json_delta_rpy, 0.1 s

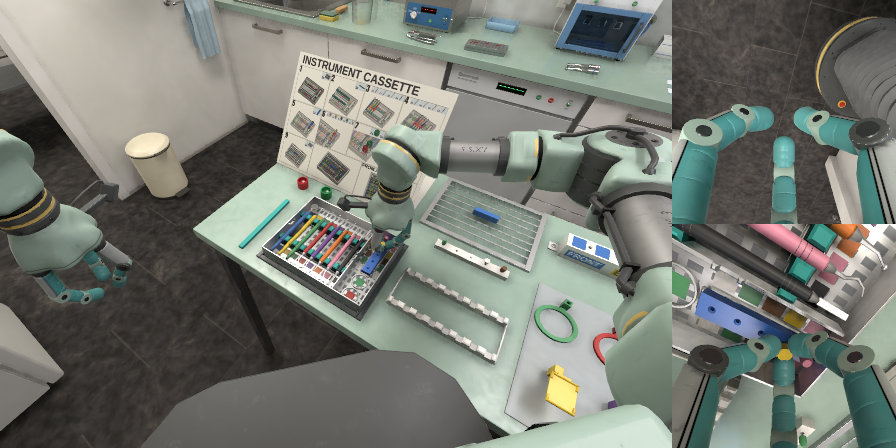R 487 -199 29, 0 1 -100, 70 -72 0, 7, tips 0 -11 146, 11 6 147, -9 5 146. L 419 291 144, 0 -1 -100, -4 -100 1, 20, tips 0 18 146, 16 -9 147, -15 -9 147. Base. Head -11 49. Camera 103 -15 567, 64 -13 -75, -20 -98 0

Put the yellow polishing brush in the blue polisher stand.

{"right": {"grip": 0.04, "thumb": {"thumb_x": 0.0, "thumb_y": -2.0, "thumb_z": 1.0}, "index": {"index_x": 1.0, "index_y": 1.0, "index_z": 1.0}, "middle": {"middle_x": -1.8, "middle_y": 1.9, "middle_z": 1.7}}}
